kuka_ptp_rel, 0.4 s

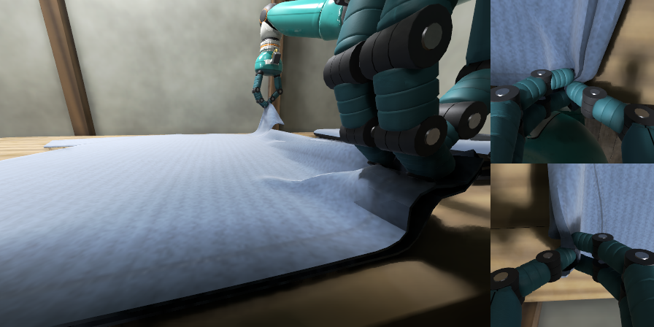R joints 121 59 -55 43 79 -109 -67, 676 -355 935, 5 1 -100, 22 97 2, 0, tips 0 -5 141, 12 6 144, -12 7 144. L joints 152 11 -78 106 -66 78 22, 212 -160 867, 1 3 -100, -23 -97 -3, 0, tips 0 4 141, 12 -7 145, -12 -8 145. Torso joints 311. Base. Head -25 15. Camera 171 -40 881, 88 -41 -26, -42 -91 0

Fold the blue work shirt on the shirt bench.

R: PTP_REL {A1 3.99, A2 -5.54, A3 0.64, A4 -2.41, A5 -1.32, A6 -0.99, A7 3.78}
L: PTP_REL {A1 0.15, A2 2.11, A3 0.90, A4 1.85, A5 0.79, A6 0.69, A7 0.13}
L: SET_thumb({thumb_x 0.0, thumb_y -1.7, thumb_z -0.5})
L: SET_middle({middle_x 0.0, middle_y 1.4, middle_z -0.4})
